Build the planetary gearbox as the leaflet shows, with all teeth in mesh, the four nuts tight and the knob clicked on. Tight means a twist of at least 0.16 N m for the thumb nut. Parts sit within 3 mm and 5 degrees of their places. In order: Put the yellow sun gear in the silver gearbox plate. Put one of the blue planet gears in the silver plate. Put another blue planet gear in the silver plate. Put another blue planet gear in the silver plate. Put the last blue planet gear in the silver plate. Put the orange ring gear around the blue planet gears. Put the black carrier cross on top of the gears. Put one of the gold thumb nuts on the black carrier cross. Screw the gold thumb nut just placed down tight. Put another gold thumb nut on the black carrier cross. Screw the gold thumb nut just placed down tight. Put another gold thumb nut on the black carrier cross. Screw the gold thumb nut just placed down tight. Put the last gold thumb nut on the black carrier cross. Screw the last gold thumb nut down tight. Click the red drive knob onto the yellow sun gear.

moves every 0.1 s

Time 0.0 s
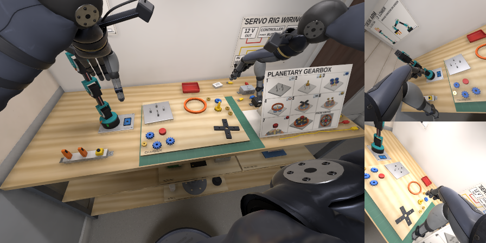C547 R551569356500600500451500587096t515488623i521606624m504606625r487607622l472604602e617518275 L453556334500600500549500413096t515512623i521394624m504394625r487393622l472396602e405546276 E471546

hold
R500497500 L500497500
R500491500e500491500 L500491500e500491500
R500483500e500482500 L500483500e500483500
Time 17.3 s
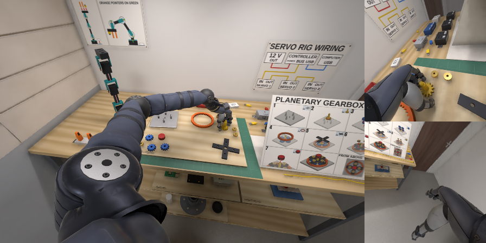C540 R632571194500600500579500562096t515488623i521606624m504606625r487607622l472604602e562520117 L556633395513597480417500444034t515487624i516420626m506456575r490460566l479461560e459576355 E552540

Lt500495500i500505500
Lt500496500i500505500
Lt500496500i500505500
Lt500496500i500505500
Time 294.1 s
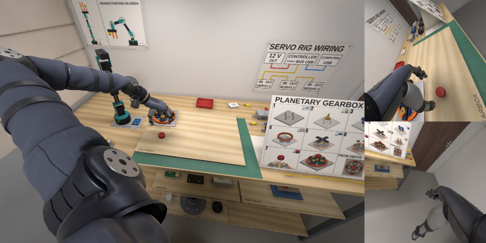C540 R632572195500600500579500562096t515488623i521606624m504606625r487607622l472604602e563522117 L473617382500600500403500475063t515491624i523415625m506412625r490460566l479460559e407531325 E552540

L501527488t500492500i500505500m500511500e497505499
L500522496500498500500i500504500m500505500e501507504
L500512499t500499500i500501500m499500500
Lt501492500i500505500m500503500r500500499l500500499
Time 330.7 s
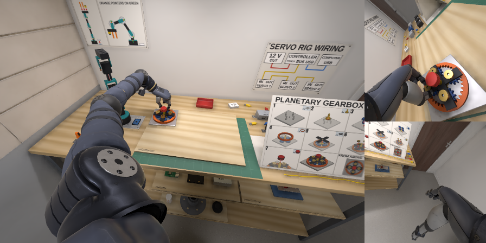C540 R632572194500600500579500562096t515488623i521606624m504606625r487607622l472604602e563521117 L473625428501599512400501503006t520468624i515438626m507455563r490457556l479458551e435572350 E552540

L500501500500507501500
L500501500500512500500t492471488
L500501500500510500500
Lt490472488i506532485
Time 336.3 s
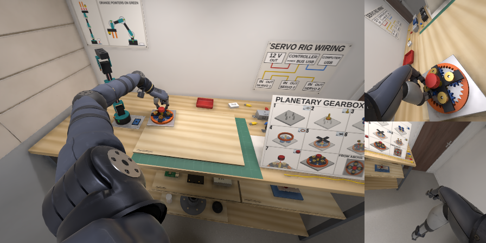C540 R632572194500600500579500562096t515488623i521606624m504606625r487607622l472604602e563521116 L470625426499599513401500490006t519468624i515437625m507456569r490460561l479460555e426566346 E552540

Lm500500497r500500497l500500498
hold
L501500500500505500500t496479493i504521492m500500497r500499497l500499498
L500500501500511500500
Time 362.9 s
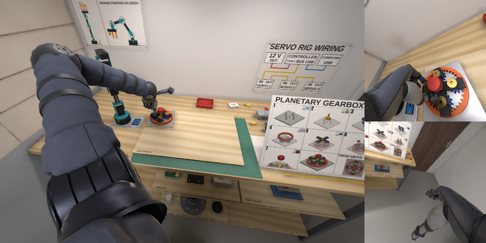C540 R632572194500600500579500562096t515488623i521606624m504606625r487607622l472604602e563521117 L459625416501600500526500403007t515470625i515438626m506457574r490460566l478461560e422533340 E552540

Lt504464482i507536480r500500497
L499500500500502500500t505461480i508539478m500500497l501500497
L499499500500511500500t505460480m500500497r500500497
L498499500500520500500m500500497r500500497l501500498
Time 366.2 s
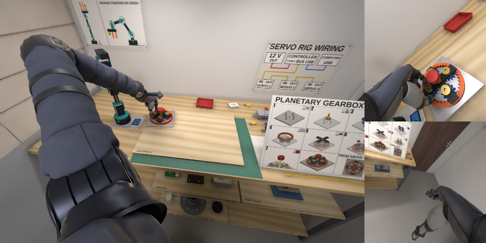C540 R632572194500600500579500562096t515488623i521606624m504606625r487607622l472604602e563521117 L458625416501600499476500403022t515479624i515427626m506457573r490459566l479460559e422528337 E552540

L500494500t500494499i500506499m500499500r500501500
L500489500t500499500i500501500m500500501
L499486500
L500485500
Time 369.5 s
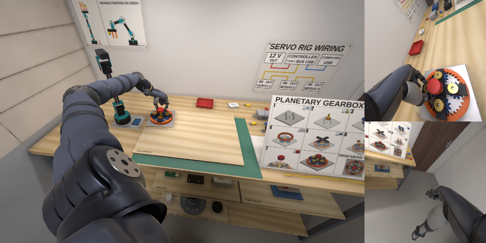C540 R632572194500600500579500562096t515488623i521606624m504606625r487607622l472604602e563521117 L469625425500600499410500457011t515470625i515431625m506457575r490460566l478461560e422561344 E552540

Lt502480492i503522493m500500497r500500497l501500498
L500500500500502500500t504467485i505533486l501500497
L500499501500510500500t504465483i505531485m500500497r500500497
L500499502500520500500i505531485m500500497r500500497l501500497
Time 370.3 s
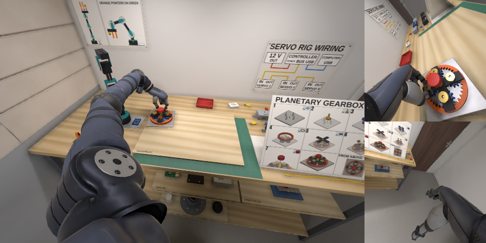C540 R632572194500600500579500562096t515488623i521606624m504606625r487607622l472604602e563521116 L468625425501600500400501493004t522466623i515437624m506457568r490460560l479461554e436571350 E552540

Lt496467484i506531485m500500497r500499497l500499498
L501499499500501500500
Lt495467484i506532484m500500497l500499498
L501500500
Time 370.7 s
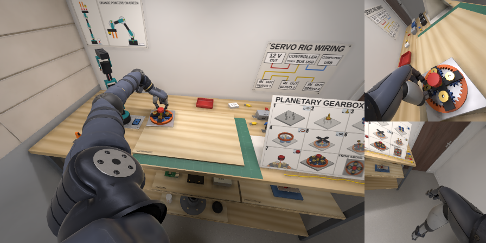C540 R632572194500600500579500562096t515488623i521606624m504606625r487607622l472604602e563521116 L469625425500600500400500494004t521466623i515437624m506457565r490460557l479460552e437571350 E552540

Lm500499498r499499499l500499499
hold
L501500500500501500500
L500500501500507500500t494467484m500499500r500498499l500499500
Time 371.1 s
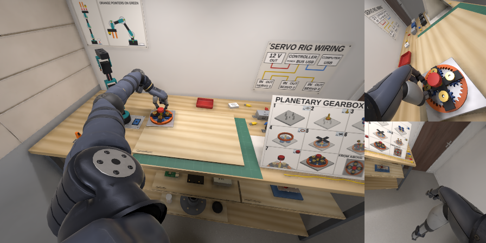C540 R632572194500600500579500562096t515488623i521606624m504606625r487607622l472604602e563521117 L468625426500600500400500495004t521466623i515437624m506456563r490459556l478459551e437571351 E552540

L501500501500512500500
L502499500500510500500
Lt492468484i506533483
hold
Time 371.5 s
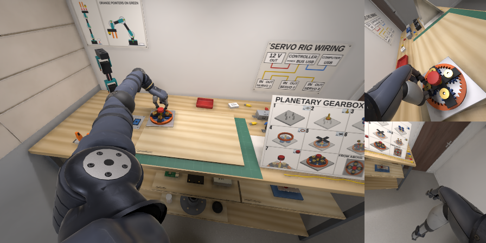C540 R632572194500600500579500562096t515488623i521606624m504606625r487607622l472604602e563521116 L468625426501600499400501505005t522466623i515437624m506455563r490457556l478458551e446571354 E552540

Lt490467483
Lt497476490i505526489
Lt497491497i502509497
Lt500501500i500499500
Lt499502500i500498500
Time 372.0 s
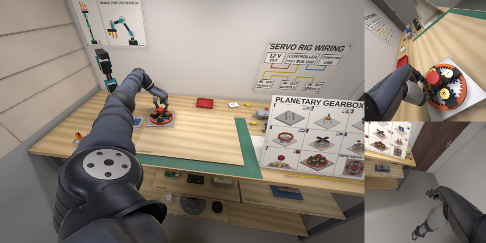C540 R632572194500600500579500562096t515488623i521606624m504606625r487607622l472604602e563521116 L469625426501600500400501506007t524468624i515437624m506455563r490457556l478458551e446571354 E552540

Lt499502500i500496500
L500500500t499503499i500496500
Lt495510500i500492501m500501505r500502504l501502503
Lt492512500i500494501m500501506r500501504l500501503
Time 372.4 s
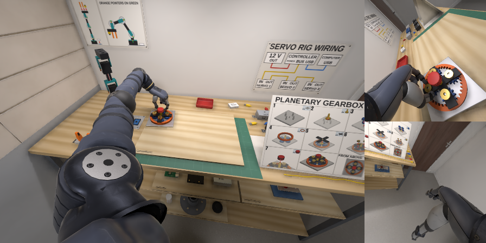C540 R632572194500600500579500562096t515488623i521606624m504606625r487607622l472604602e563521117 L469625426501600500400501506018t521475623i515429625m506456565r490458558l478459553e447570354 E552540

Lt493508501i500497501m500500506r500502507l501502505
R500500500 L498500499t496502501i500499501m500500506l500501503
Lm500501505r500500504
L499500500r500500502l500500502
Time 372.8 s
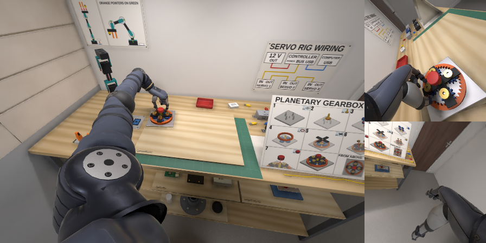C540 R632572194500600500579500562096t515488623i521606624m504606625r487607622l472604602e563522117 L468625426500600500400500506023t515480625i515427626m506457573r490459564l478460556e446571354 E552540

L501500500m500500502r500500502
hold
Lr500500502l501500502
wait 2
L500494500
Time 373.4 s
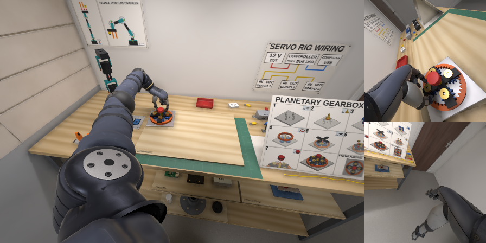C540 R632572194500600500579500562096t515488623i521606624m504606625r487607622l472604602e563521117 L469625426500600500400500506023t515480625i515427626m506456574r490459566l479461559e446571354 E552540

L501487500
L501482499
L500480499
L500478499
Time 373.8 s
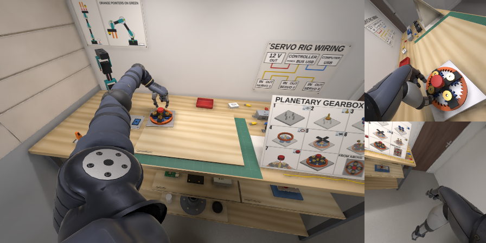C540 R632572194500600500579500562096t515488623i521606624m504606625r487607622l472604602e563522117 L469618425500600500400500506023t515480625i515427626m506456574r490459566l479461559e443569353 E552540

L504478497
L513477492
L524477486
L534479479
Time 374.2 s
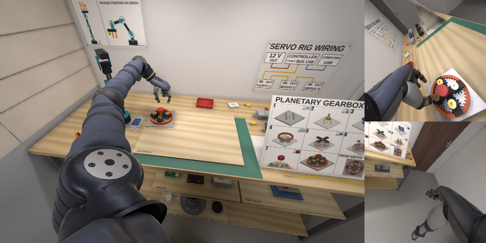C540 R632572194500600500579500562096t515488623i521606624m504606625r487607622l472604602e563521117 L474609422500600500400500506023t515480625i515427626m506456574r490459566l479461559e437567351 E552540

L540482476
L540485477
L536488481
L529490485
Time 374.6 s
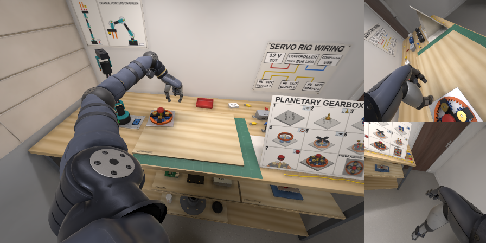C540 R632572194500600500579500562096t515488623i521606624m504606625r487607622l472604602e563521117 L490602413500600500400500506023t515480625i515427626m506456574r490459566l479461559e432565349 E552540

L522492488
L512495493
hold
L500499500
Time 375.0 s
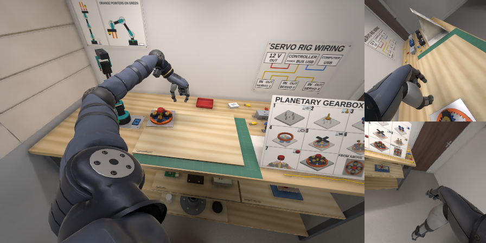C540 R632572194500600500579500562096t515488623i521606624m504606625r487607622l472604602e563521117 L496600410500600500400500506023t515480625i515427626m506456574r490459566l479461559e432565349 E552540

hold
hold
hold
hold
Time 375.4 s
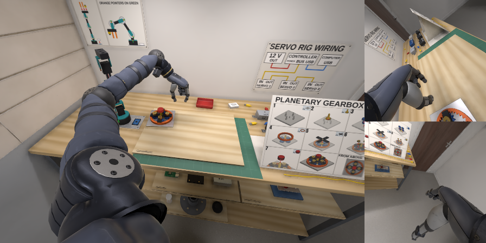C540 R632572194500600500579500562096t515488623i521606624m504606625r487607622l472604602e563521117 L496600410500600500400500506023t515480625i515427626m506456574r490459566l479461559e432565349 E552540

hold
hold
hold
hold
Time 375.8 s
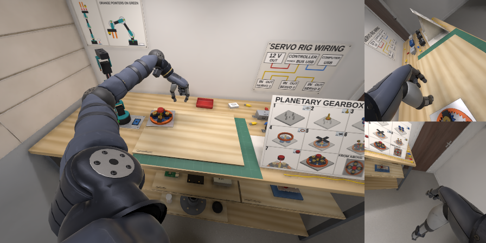C540 R632572194500600500579500562096t515488623i521606624m504606625r487607622l472604602e563521117 L496600410500600500400500506023t515480625i515427626m506456574r490459566l479461559e432565349 E552540

done
